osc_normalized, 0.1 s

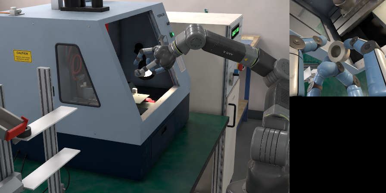R 292 -450 449, 61 -55 -57, -42 38 -82, 1, tips 0 -37 147, 26 0 149, 0 -21 94, -26 0 149. Camera 890 950 849, -38 -87 -32, -92 40 -1

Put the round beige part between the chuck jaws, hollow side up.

[0.024, -0.140, -0.016, 0.002, -0.001, -0.004, 1.00, 0.000, 0.000, 0.000, 0.000, 0.000, 0.000, 0.000, 0.000, 0.000, 0.000, 0.000, 0.000]
